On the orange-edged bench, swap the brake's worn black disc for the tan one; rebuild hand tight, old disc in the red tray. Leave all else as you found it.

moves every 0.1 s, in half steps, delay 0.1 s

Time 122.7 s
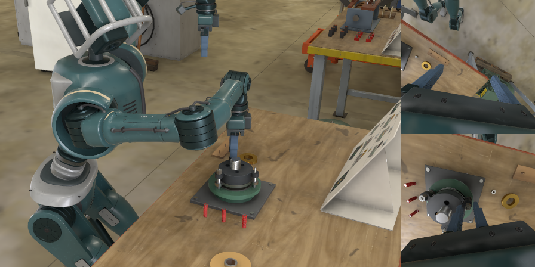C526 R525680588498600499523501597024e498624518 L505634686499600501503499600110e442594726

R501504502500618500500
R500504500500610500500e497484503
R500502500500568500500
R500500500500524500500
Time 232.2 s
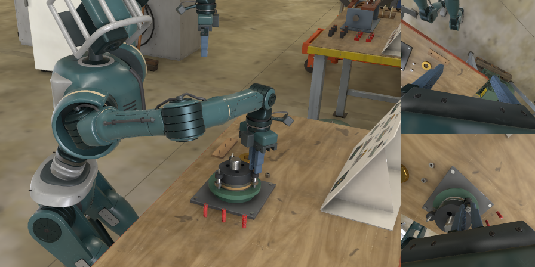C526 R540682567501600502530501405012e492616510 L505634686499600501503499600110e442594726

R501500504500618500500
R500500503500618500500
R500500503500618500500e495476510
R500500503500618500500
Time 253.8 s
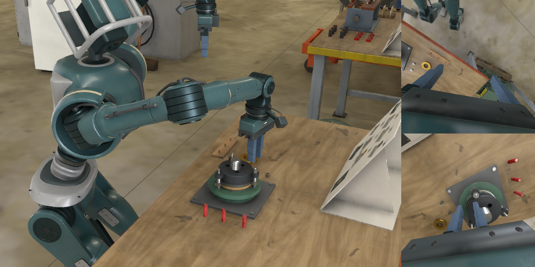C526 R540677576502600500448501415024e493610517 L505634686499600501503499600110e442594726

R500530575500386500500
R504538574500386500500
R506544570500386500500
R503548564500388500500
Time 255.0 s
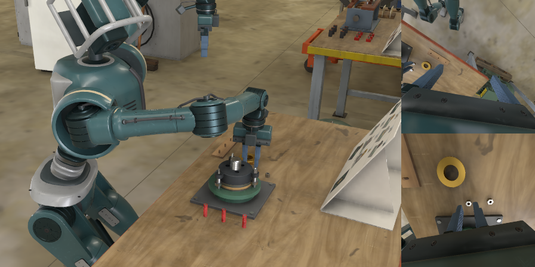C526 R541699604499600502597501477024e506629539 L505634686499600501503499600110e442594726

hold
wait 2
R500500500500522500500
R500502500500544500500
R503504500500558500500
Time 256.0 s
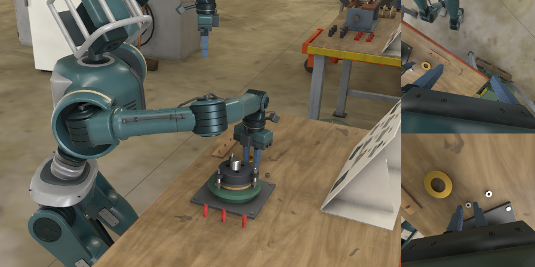C526 R541700604500600502571501429024e506629540 L505634686499600501503499600110e442594726

R499514498500512500500
R500518500
R500518500
hold
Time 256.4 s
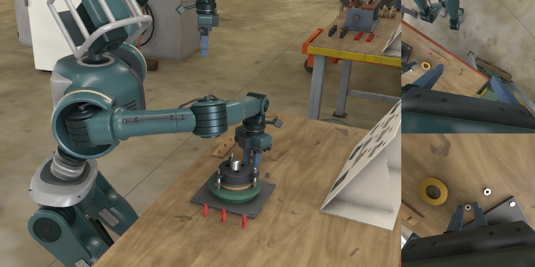C526 R541703604500600502564501423024e506630540 L505634686499600501503499600110e442594726

R500504500500500500500
R500500500
hold
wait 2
R500500500500500500476
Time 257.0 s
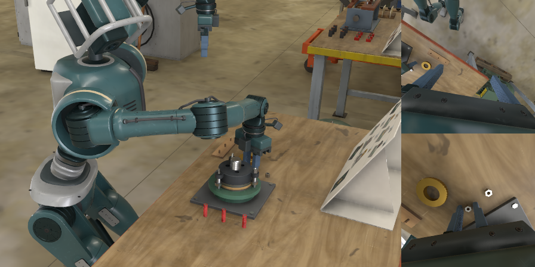C526 R541704604501600502564501423024e506630540 L505634686499600501503499600110e442594726

hold
hold
hold
hold
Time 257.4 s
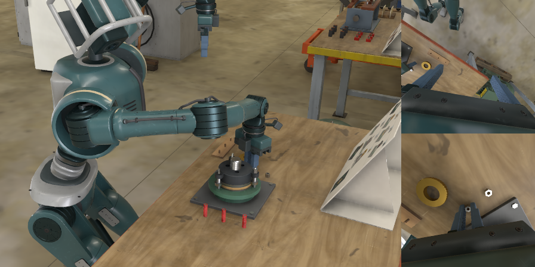C526 R541704604501600502564501423013e506630540 L505634686499600501503499600110e442594726

hold
R500494500
R500480500
R499472498
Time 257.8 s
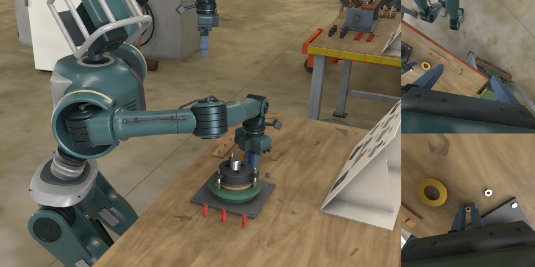C526 R541702604501600502564501423012e506629540 L505634686499600501503499600110e442594726

R499476498
R500486500
hold
hold
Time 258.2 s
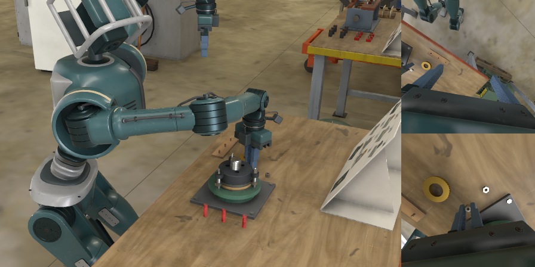C526 R541699604501600502564501423012e506628539 L505634686499600501503499600110e442594726

hold
R498490501500478500500
R498478501500452500500
R497468497500430500500e496484495
R495462491500412500500
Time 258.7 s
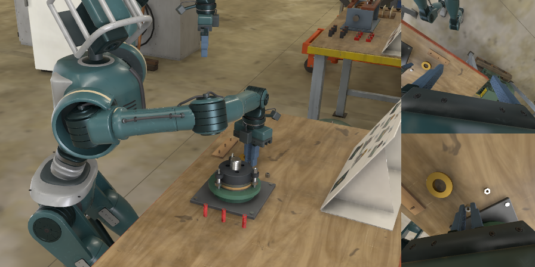C526 R541697604500600502576501436012e506627539 L505634686499600501503499600110e442594726

R490458485500400500500
R484458482500394500500
R480458477500390500500
R478458474500388500500
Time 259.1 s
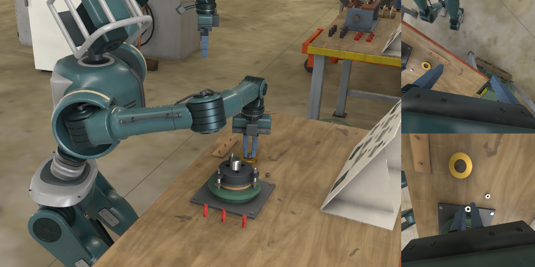C526 R538687601499600502599501514012e504624533 L505634686499600501503499600110e442594726

R476464473498390501500
R476470473498390501500
R475474474498390501500e488494468
R472478474500390500500e488496468
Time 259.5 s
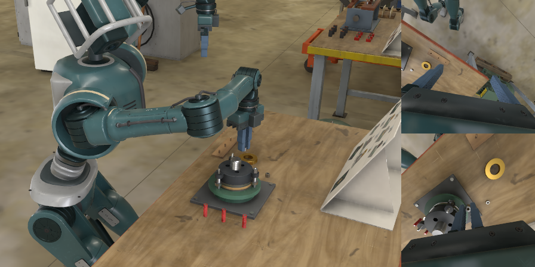C526 R533679595498600500555501583012e501623525 L505634686499600501503499600110e442594726

R473482476500390500500e489502470
R477486477498390501500e490506474
R483492480498394501500e493510480
R487498485498400501500e495512483
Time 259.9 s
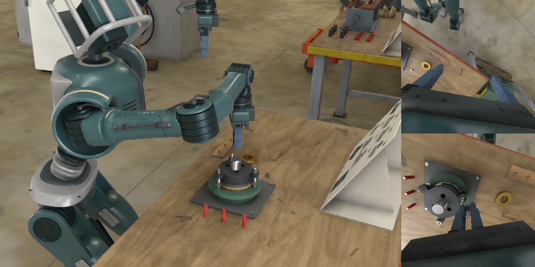C526 R527675590499600499485501599012e499623520 L505634686499600501503499600110e442594726

R492502491500412500500e498510489
R495504494500428500500
R496506498498444501500
R498506501500458500500
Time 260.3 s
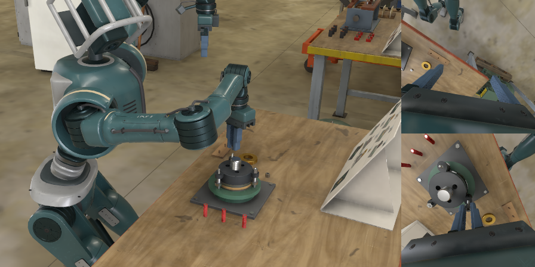C526 R525675588500600498427501569012e499626517 L505634686499600501503499600110e442594726

R500510500500476500500
R500512500500490500500
R500508500
hold
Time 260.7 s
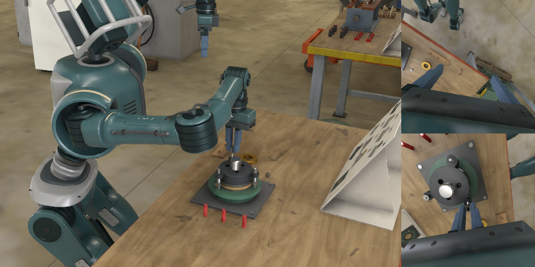C526 R525678588500600498414501552012e499628517 L505634686499600501503499600110e442594726

hold
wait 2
R500502500500494500500
R500502500500490500500
R502504499500492500500
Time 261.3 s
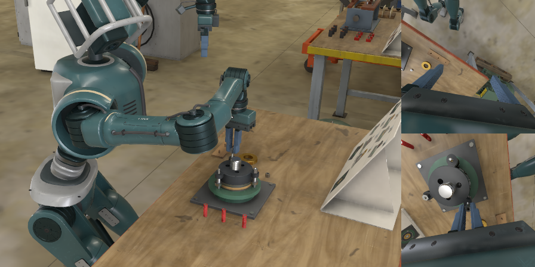C526 R525678588500600498413501549012e499628517 L505634686499600501503499600110e442594726

R500504497
R499504498
R498504501
R498504501
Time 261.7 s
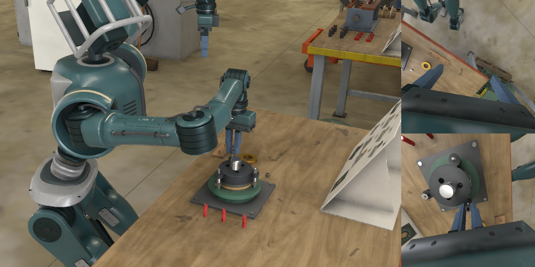C526 R525679587500600498412501547012e499628517 L505634686499600501503499600110e442594726

R498504501
hold
R500502500
hold
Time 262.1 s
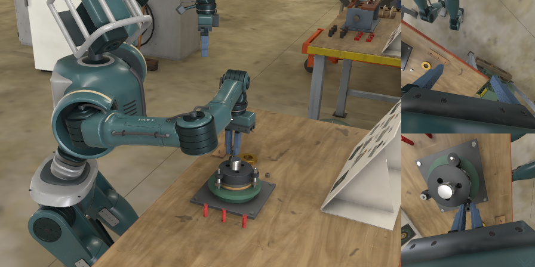C526 R525679587500600498412501547012e499629517 L505634686499600501503499600110e442594726

R500500500
R500500500
R500506500
R501512502500508500500
R501510502500548500500
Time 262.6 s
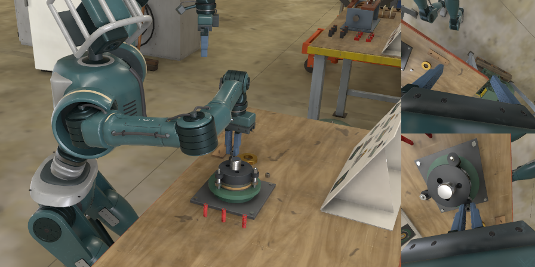C526 R525680587500600498412501547012e499629517 L505634686499600501503499600110e442594726

R498504501500588500500
R498504501500606500500e497486500
R498504501500610500500
R498504501500612500500
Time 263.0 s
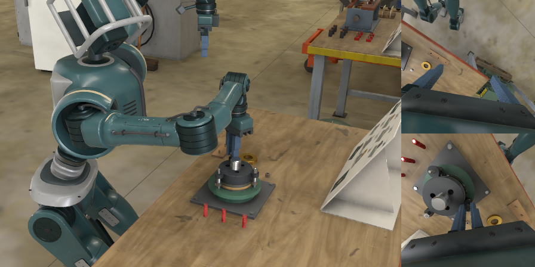C526 R525681588499600498459502591012e499627517 L505634686499600501503499600110e442594726

R500504503500612500500
R498504501500612500500
R498504501502610499500e496482501
R498504501500610500500
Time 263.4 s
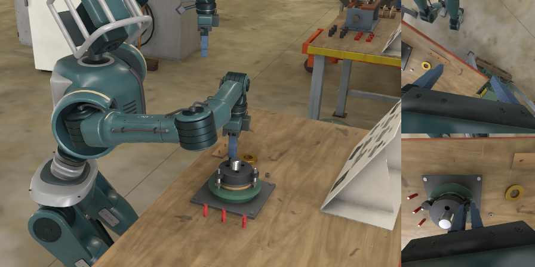C526 R525681588498600499542501591012e498624517 L505634686499600501503499600110e442594726

R498504501501612502500
R498504501501612502500
R498504501500610500500
R498504501500610500500e496482501
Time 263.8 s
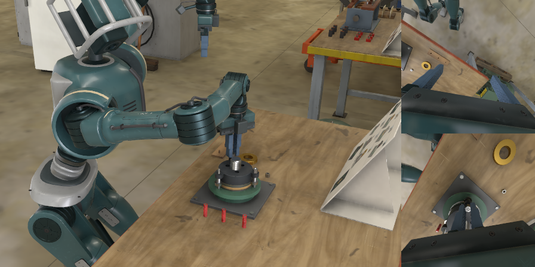C526 R525681588498600501592501539012e498622518 L505634686499600501503499600110e442594726

R500504500500612500500
R500504500500612500500
R500504500500610500500
R501504502500610500500e495482504
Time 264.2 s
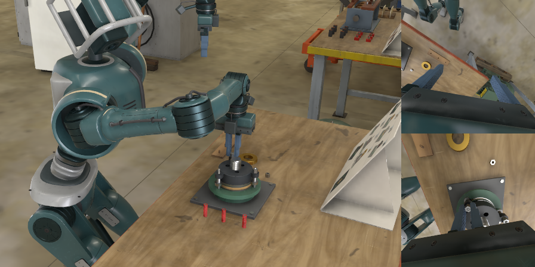C526 R526681588500600502590501456012e497619518 L505634686499600501503499600110e442594726

R500504500500612500500
R500504500500612500500
R498504501500610500500
R498504501500610500500e494480505
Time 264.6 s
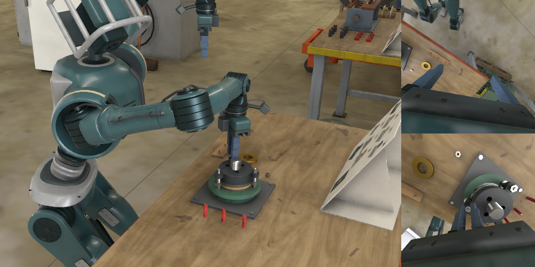C526 R526681587502600501517501401012e496614519 L505634686499600501503499600110e442594726

R498504501500612500500
R498504501500612500500
R498504501500610500500e492476509
R498504501500610500500
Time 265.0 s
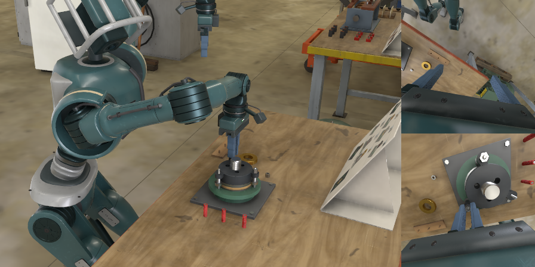C526 R525681587502600499437501422012e494609521 L505634686499600501503499600110e442594726

R498504501500612500500
R498504501500612500500
R498504501500604500500
R498504501500564500500
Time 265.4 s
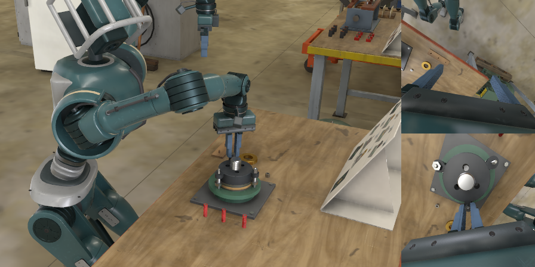C526 R525681587501600498400501495012e493604523 L505634686499600501503499600110e442594726

hold
hold
R498504501501500502500
hold
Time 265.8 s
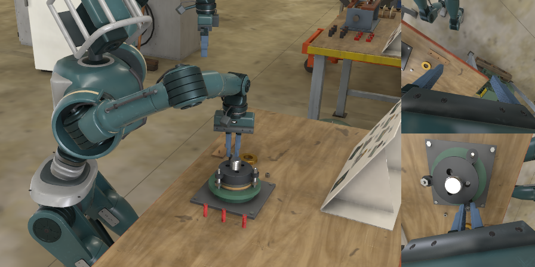C526 R525681587501600497401501514012e492604524 L505634686499600501503499600110e442594726

R498504501500498500514
R500504503500492500512
R500502503500482500500e501500502
R500500503500464500500
